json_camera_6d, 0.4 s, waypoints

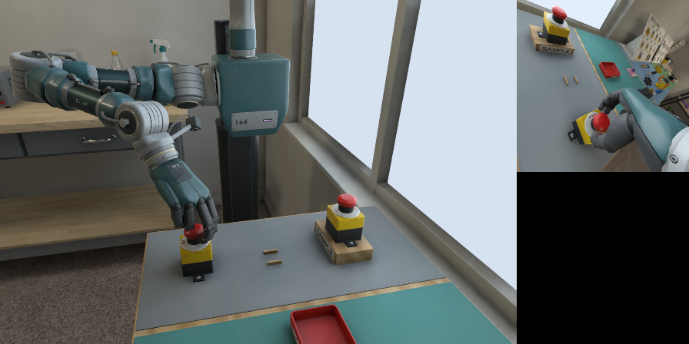R -121 108 642, 0 90 44, 76 29 -58, 48, tips 15 15 124, 24 78 125, 6 78 126, -10 41 66, -21 40 59. Base. Camera 465, 0 -90 -44
{"arm": {"position": [-0.121, 0.108, 0.642], "rotation": [0.652, -0.332, 0.682, 0.758, 0.289, -0.584], "gripper": 0.048, "thumb": [0.015, 0.015, 0.124], "index": [0.024, 0.078, 0.125], "middle": [0.006, 0.078, 0.126], "ring": [-0.010, 0.041, 0.066], "little": [-0.021, 0.040, 0.059]}, "base": [0.000, 0.000, 0.000]}

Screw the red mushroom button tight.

{"arm": {"position": [-0.122, 0.109, 0.641], "rotation": [0.036, -0.436, 0.899, 0.999, 0.019, -0.030], "gripper": 0.048, "thumb": [0.015, 0.015, 0.124], "index": [0.024, 0.078, 0.125], "middle": [0.006, 0.078, 0.125], "ring": [-0.010, 0.041, 0.065], "little": [-0.021, 0.039, 0.059]}, "base": [0.000, 0.000, 0.000]}
